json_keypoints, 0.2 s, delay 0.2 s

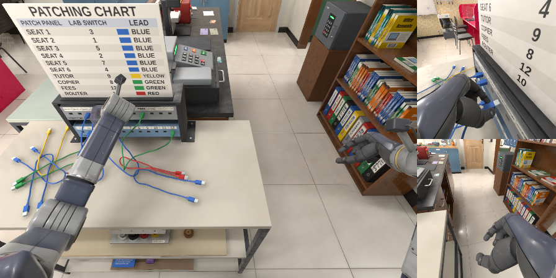R 458 -371 1058, 28 45 -85, 85 -53 0, 15, tips 15 25 124, 15 68 125, 6 43 74, -10 40 66, -22 39 59. L 689 357 993, 58 0 -81, -8 -99 -6, 1, tips 17 -37 124, 16 -61 125, 7 -45 63, -10 -43 55, -22 -42 50. Base. Head 0 47. Camera 113 -1 1494, 68 0 -73, 0 -100 0
{"right": {"points": [424.2, -425.6, 1159.8, 443.5, -362.1, 1058.2, 473.2, -380.8, 1058.2], "thumb": [15.4, 25.4, 124.4], "index": [15.3, 67.9, 125.5], "middle": [6.1, 43.0, 73.9], "ring": [-9.8, 40.2, 65.8], "little": [-21.5, 39.1, 59.2]}, "left": {"points": [618.9, 357.4, 1090.7, 688.0, 346.9, 992.6, 689.7, 367.8, 993.8], "thumb": [17.4, -37.2, 124.3], "index": [15.9, -61.0, 125.1], "middle": [6.5, -45.2, 62.6], "ring": [-10.3, -42.9, 55.5], "little": [-22.0, -41.9, 50.3]}, "base": [0.0, 0.0, 0.000], "head": [-0.001, 0.820]}

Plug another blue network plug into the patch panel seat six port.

{"right": {"thumb": [15.5, 25.3, 124.4], "index": [15.1, 67.2, 125.1], "middle": [6.1, 43.1, 74.0], "ring": [-9.8, 40.1, 65.8], "little": [-21.3, 39.2, 59.2]}, "left": {"points": [620.1, 356.6, 1094.1, 689.2, 347.2, 995.9, 690.7, 367.1, 997.1], "thumb": [16.9, -49.0, 120.3], "index": [17.4, -49.0, 120.9], "middle": [6.5, -45.3, 62.8], "ring": [-10.5, -43.0, 55.1], "little": [-21.4, -41.5, 50.7]}, "base": [0.2, 0.0, 0.000], "head": [-0.004, 0.819]}
